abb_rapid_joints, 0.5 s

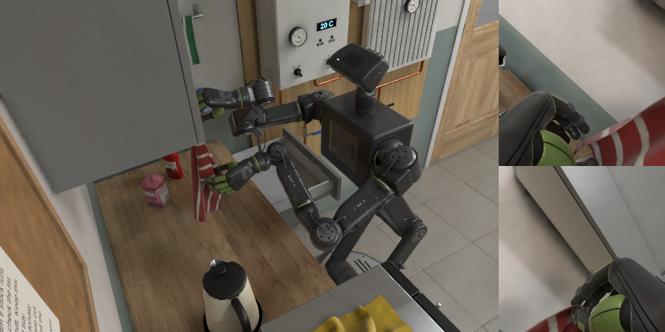R joints 85 15 -41 108 -1 -103 28, 565 -125 1390, 75 -29 -59, 63 6 77, 0, tips 16 45 122, 22 57 125, 4 56 124, -13 52 122, -27 54 109. L joints 67 8 -62 109 -4 -92 140, 563 -70 1208, 70 -67 -27, -69 -72 -1, 31, tips 15 -24 124, 21 -70 126, 4 -70 125, -13 -70 122, -28 -72 110. Torso joints 465. Base. Camera 798 879 2002, -28 -73 -62, -90 43 -9
T_ROB_R: MoveAbsJ [85.3,14.5,-40.9,108.0,-0.5,-102.8,28.5], vmax, fine, tool0;
T_ROB_R: g_MoveTo 0.0;
T_ROB_R: Set_thumb [15.8,44.6,121.8];
T_ROB_R: Set_index [21.6,56.9,124.8];
T_ROB_R: Set_middle [3.7,55.5,123.8];
T_ROB_R: Set_ring [-12.6,52.3,121.7];
T_ROB_R: Set_little [-27.4,54.1,109.4];
T_ROB_L: MoveAbsJ [66.7,8.0,-61.8,109.4,-3.5,-91.9,140.4], vmax, fine, tool0;
T_ROB_L: g_MoveTo 31.3;
T_ROB_L: Set_thumb [14.8,-23.7,124.2];
T_ROB_L: Set_index [21.1,-69.9,125.6];
T_ROB_L: Set_middle [3.9,-70.1,125.1];
T_ROB_L: Set_ring [-12.6,-70.3,122.0];
T_ROB_L: Set_little [-28.0,-72.1,109.6];
Set_torso [465.4];
Set_base [0.0,0.0,0.0];

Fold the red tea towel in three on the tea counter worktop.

T_ROB_R: Set_thumb [17.2,56.3,116.8];
T_ROB_R: Set_index [20.4,48.0,121.1];
T_ROB_R: Set_middle [3.9,52.9,122.6];
T_ROB_R: Set_ring [-12.6,52.2,121.7];
T_ROB_R: Set_little [-27.5,54.0,109.4];
T_ROB_L: g_MoveTo 31.5;
T_ROB_L: Set_thumb [15.0,-23.4,124.9];
T_ROB_L: Set_index [21.1,-69.5,125.5];
T_ROB_L: Set_middle [3.9,-70.2,125.1];
T_ROB_L: Set_ring [-12.6,-70.3,121.9];
T_ROB_L: Set_little [-27.9,-72.3,109.7];
